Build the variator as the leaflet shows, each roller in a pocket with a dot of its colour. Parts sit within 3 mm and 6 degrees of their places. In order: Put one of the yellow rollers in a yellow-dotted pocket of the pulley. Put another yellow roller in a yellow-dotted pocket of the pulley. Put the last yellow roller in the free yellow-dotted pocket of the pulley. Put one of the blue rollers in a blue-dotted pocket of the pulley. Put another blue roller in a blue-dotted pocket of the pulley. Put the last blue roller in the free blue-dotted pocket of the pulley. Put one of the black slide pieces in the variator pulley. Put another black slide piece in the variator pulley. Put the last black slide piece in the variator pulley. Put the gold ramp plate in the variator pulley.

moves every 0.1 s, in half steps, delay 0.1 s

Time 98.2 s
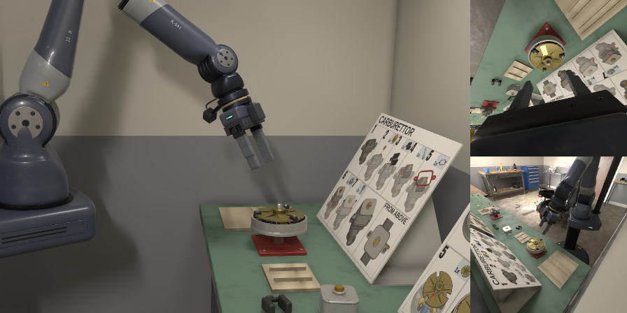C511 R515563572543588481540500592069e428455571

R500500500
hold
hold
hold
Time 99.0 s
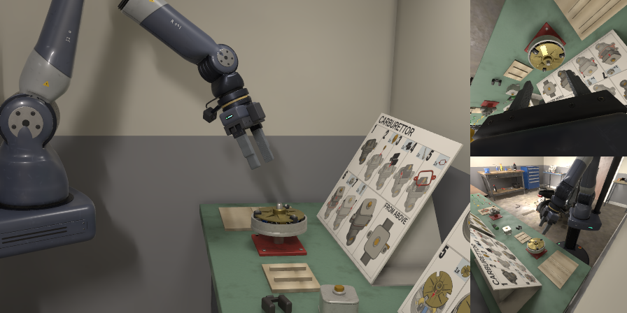C511 R515563572543588481540500592069e428455571

done
